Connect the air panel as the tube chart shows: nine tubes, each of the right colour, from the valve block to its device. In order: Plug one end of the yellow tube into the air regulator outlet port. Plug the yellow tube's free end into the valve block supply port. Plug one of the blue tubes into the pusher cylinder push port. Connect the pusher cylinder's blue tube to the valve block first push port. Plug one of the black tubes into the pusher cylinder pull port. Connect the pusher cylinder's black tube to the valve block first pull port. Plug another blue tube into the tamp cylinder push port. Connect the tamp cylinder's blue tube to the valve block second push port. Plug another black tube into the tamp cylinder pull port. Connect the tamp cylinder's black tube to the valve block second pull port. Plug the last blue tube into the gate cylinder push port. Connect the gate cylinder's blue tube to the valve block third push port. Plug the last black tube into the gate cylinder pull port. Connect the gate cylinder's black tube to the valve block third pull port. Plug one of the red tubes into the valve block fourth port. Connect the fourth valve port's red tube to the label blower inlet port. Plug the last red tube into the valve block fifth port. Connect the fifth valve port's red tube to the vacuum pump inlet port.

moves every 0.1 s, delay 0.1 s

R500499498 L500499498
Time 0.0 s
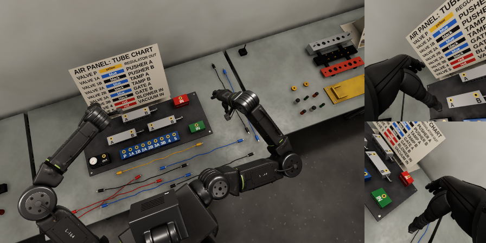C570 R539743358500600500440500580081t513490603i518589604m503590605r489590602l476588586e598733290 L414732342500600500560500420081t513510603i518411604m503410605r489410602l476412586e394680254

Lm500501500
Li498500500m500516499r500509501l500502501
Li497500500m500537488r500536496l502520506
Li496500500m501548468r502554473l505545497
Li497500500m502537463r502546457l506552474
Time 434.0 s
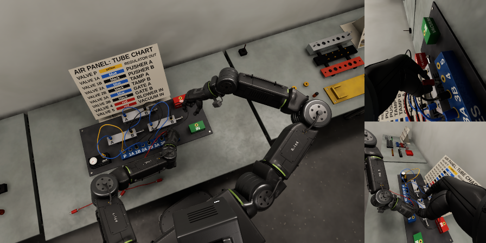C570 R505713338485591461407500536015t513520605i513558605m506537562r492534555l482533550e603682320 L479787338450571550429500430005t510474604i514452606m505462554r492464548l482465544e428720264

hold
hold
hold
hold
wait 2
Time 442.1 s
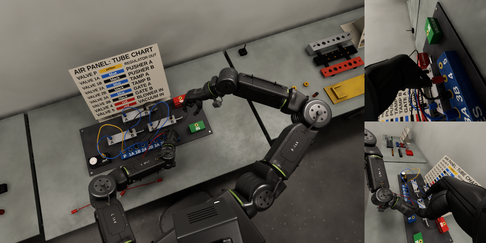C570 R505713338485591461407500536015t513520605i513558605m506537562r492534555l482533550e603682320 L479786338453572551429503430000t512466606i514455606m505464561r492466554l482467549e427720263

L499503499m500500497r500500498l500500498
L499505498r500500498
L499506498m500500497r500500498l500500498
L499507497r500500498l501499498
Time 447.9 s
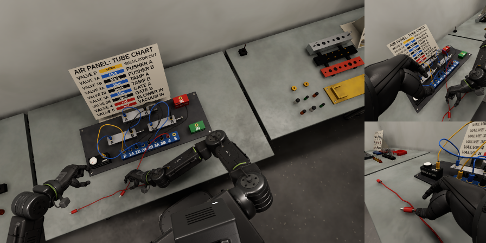C570 R432794277447571453432497573015t513520605i513558605m506537562r492534555l482533550e537748314 L414713276542591499498500400014t513479604i513442605m505463562r492466556l482467550e393688180

hold
hold
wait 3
L503500500
hold
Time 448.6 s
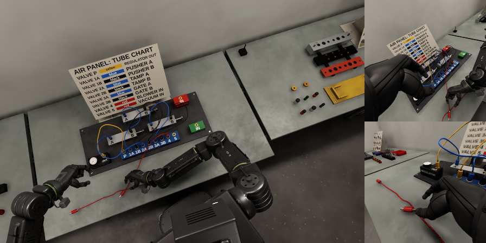C570 R432794277446571454432497573015t513520605i513558605m506537562r492534555l482533550e537748313 L414713276542591499498500400014t513479604i513442605m505463562r492466556l482467550e393688180

hold
hold
L502499500
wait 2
R493504492
R485509484
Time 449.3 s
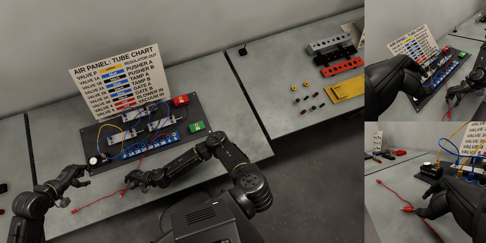C570 R432794277446571454432497573015t513520605i513558605m506537562r492534555l482533550e537748313 L415713276542591499498500400014t513479604i513442605m505463562r492466556l482467550e393688180

R479515479
R480519479e477510477
R485521484
R492521490
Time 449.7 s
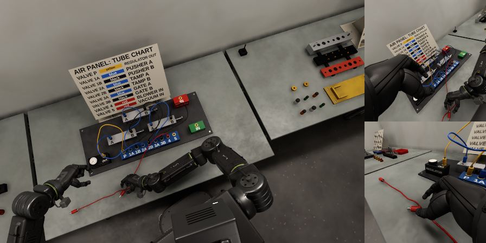C570 R425799271446570453432497573015t513520605i513558605m506537562r492534555l482533550e530752306 L414713276542591499498500400014t513479604i513442605m505463562r492466556l482467550e393688180

R497519495
R500515498
R501509499
hold
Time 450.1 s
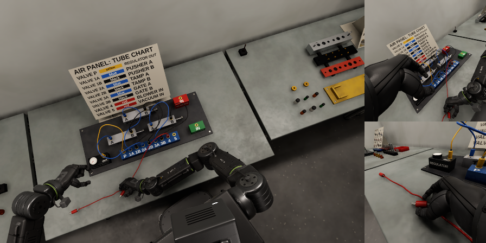C570 R424805269446570453432497573014t514520605i513558605m506537562r492534555l482533550e529754302 L415713277542591499498500400014t513479604i513442605m505463562r492466556l482467550e393688181

hold
Rt498504500i499498500
Rt498506500i499496500
hold
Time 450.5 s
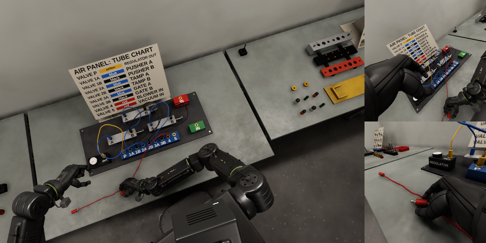C570 R424805269446570453432497573014t514521605i513558605m506537562r492534555l482533550e529754302 L415713276542591499498500400014t513479604i513442605m505463562r492466556l482467550e393688180

Rt499506500i500495500
Rt499506500i500494500
Rt499506500i500499500
Rt499503499i500496499
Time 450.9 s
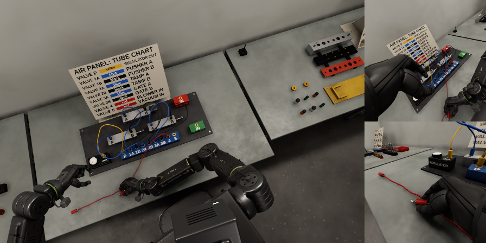C570 R424805269446570454432496573005t514529605i513556606m506537562r492534555l482533550e529754302 L415713277542591499498500400014t513479604i513442605m505463562r492466556l482467550e393688180

Rt499507498i500491498m500500499l500500499
Rt499511496i501485496m500500497r500500498l500500498
Rt500515494i502481494
R502503499500500499500m500500497r500500498l501500498
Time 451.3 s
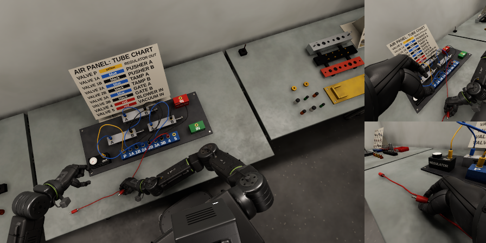C570 R423806269446570454432496573000t513537602i514547604m506537560r492534554l482533549e529755302 L415713277542591499498500400014t513479604i513442605m505463562r492466556l482467550e393688180

Rt501508497m500500497r500500498l501500498
R502502499r500500498
Rm500500497r500500498l500500498
Rr500500498l500500498
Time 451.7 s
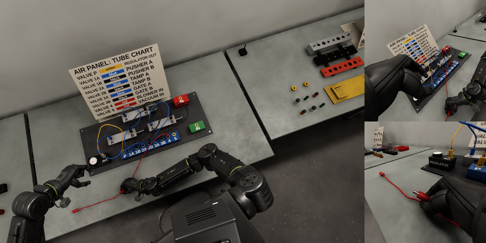C570 R423806269446571454432496573000t513538602i514545603m506537557r492534552l483533547e529754302 L415713276542591499498500400014t513479604i513442605m505463562r492466556l482467550e393688180

Rm500500497r500500498
Rr500500498l500500498
Rm500500498r500500498
Rm500501498r500501498l500501498
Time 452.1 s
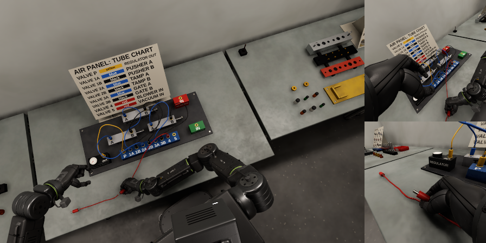C570 R424806269446571454432496573000t513538602i514546603m506537554r492534550l482533545e529754302 L415713277542591499498500400014t513479604i513442605m505463562r492466556l482467550e393688180

R503501499
R504498498
R506497496r499501499l500501499
R509497493
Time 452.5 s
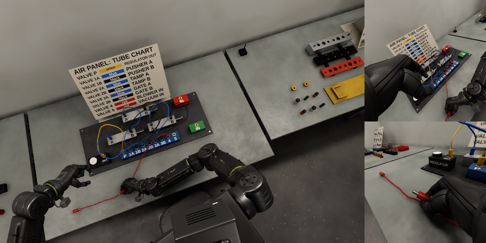C570 R424806269447571454432497574000t513538602i514545603m506538553r492535548l482534543e529755302 L414713276542591499498500400014t513479604i513442605m505463562r492466556l482467550e393688180

R511497491t501506498i501493498
R512499490t501502499i501498499r500501499e505502500
R510500492
R506501495i501497499r500501500
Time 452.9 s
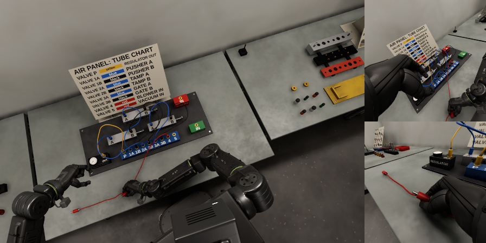C570 R427805266446571454432497574000t513537603i514546604m506538553r491536547l482535543e531756302 L415713276542591499498500400014t513479604i513442605m505463562r492466556l482467550e393688180

Rt501501500i500498500m500500501
Rr500500501l500500501
Rt500499502i499501501m499499510r500498508l500498507
Ri500499501
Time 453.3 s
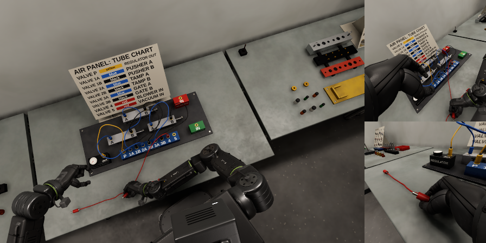C570 R428806265447571454432497573000t513536603i514547605m506537555r492535549l482534544e532756302 L415713277542591499498500400014t513479604i513442605m505463562r492466556l482467550e393688180

Rt500501501i500498501
Ri499500500
Rt500507498i501493498m500500499
Rt501512496i502488495r500500498l501500498
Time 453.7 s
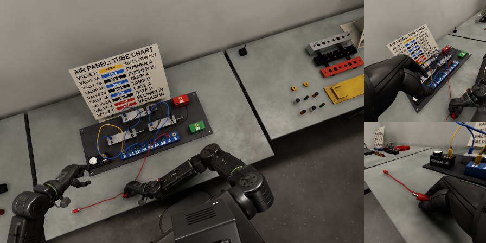C570 R428805265447571454432497573000t513536605i513548606m505537562r492534555l482533550e532756302 L415713277542591499498500400014t513479604i513442605m505463562r492466556l482467550e393688180

Rt500507497i501491497m500500498l501500499
R501500500t500496499i500501499m500500499r500500499
Rt499486500i499509500m500500501r500500502l500500501
Rt499484500i499512500r500500502
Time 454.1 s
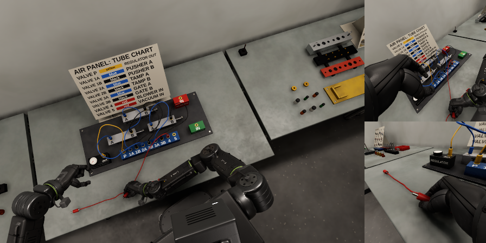C570 R428806265447571454432497573000t513535604i514546605m505537561r492534553l482533548e532756302 L415713276542591499498500400014t513479604i513442605m505463562r492466556l482467550e393688180

Rt499485501l500500501
Rt499488500l500500501
Rt499491500
Rt498494500
